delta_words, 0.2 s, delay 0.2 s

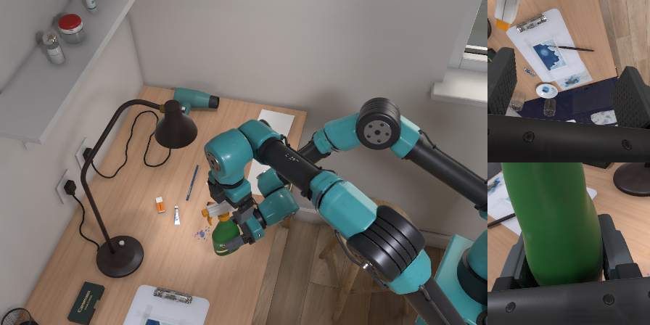R -98 1385 855, -88 21 -43, -44 0 90, 51. L -66 1104 777, 0 100 0, 67 1 -74, 91. Camera 1551, -3 77 63, 100 3 0

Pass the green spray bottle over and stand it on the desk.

R up 1 tipaway 0 close 6 L right 19 up 21 near 54 ccw 11 open 3
